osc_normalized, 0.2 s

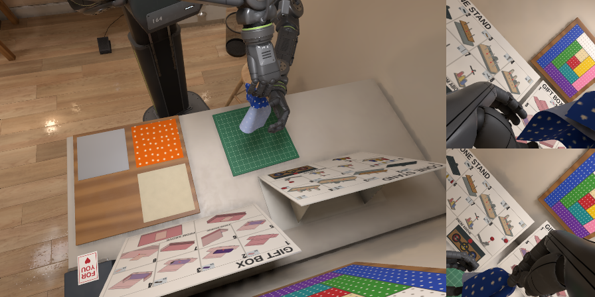R 550 0 1192, 0 0 -100, 98 -21 0, 0, tips 12 43 101, 17 32 101, 2 41 105, -10 38 102, -23 40 92. L 579 30 1055, 18 -98 0, -98 -18 0, 31, tips 13 -18 104, 18 -61 105, 3 -61 105, -10 -62 102, -23 -64 92. Base. Camera 766 -301 1633, -29 28 -91, 57 82 6

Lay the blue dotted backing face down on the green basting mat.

[0.000, 0.000, 0.000, 0.000, 0.000, 0.000, 0.99, 0.000, 0.000, 0.000, 0.000, 0.000, 0.000, 0.000, 0.000, 0.000, 0.000, 0.000, 0.000, 0.000, 0.000, 0.000, 0.001, -0.025, 0.004, 0.000, 0.000, 0.000, 0.23, 0.000, 0.000, 0.000, 0.000, 0.000, 0.000, 0.000, 0.000, 0.000, 0.000, 0.000, 0.000, 0.000, 0.000, 0.000, 0.000, 0.000, 0.000]
